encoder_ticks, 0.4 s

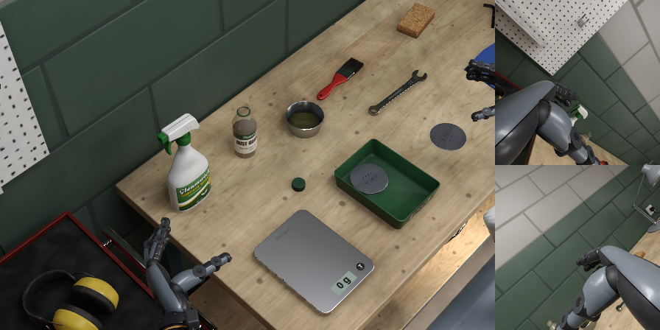R joints -60 40 34 135 8 12 129, 386 -445 1214, 77 63 -6, 63 -76 18, 96, tips 17 -13 122, 29 106 124, 6 107 125, -18 107 121. L joints -7 45 16 119 -79 40 -138, 508 209 1254, 25 -96 -8, -97 -25 -1, 96, tips 17 13 122, 29 -106 124, 6 -107 125, -18 -107 121. Torso joints 742. Camera -23 583 2279, 45 -43 -79, -71 -71 -2
1362,2506,2432,3584,2136,2186,3520,96,17,-13,122,29,106,124,6,107,125,-18,107,121,1972,2558,2231,3402,1148,2504,482,96,17,13,122,29,-106,124,6,-107,125,-18,-107,121,742

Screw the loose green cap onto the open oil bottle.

1405,2485,2405,3597,2124,2127,3503,96,17,-13,122,29,106,124,6,107,125,-18,107,121,1976,2514,2196,3393,1168,2487,495,84,17,2,124,28,-95,124,6,-95,125,-17,-95,121,742
